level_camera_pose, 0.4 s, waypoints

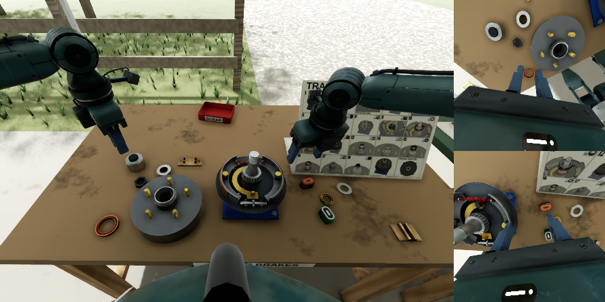R 205 381 376, -4 99 15, 97 0 25, 68. L -253 320 353, 0 100 0, 66 0 -75, 25. Base. Head 0 44. Camera 1334, 0 70 72, 100 0 0
R551595344496599515597500525068 L437580338500600500566500425025 B500500500 E500500

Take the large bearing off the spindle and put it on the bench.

R521581339500600502597500526068
